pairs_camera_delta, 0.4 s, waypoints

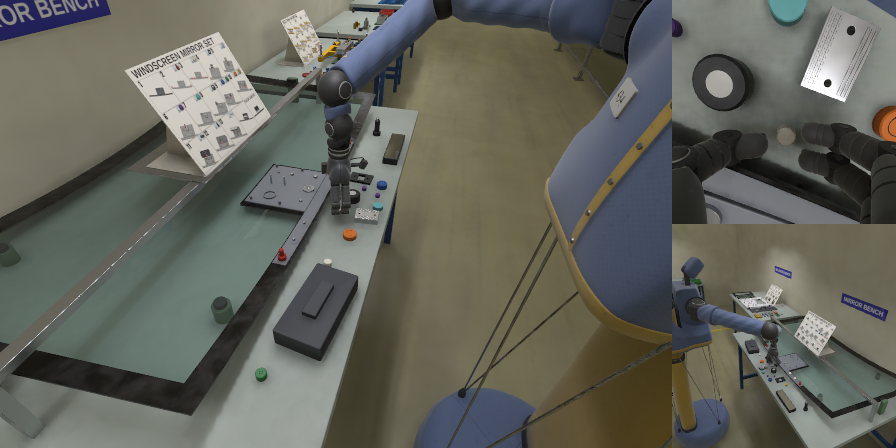R 7 -57 1142, -1 78 63, 11 62 -77, 30, tips 0 -27 159, 15 25 160, -15 26 160. Base. Camera 701, 0 -78 -63

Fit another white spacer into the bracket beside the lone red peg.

position x=+0 y=+13 z=+11 rotation rx=-0.1 ry=-0.1 rz=+0.0 thumb thumb_x=+0 thumb_y=+0 thumb_z=+0 index index_x=+0 index_y=+0 index_z=+0 middle middle_x=+0 middle_y=+0 middle_z=+0 | base forward=+0 left=+0 turn_left=+0.0
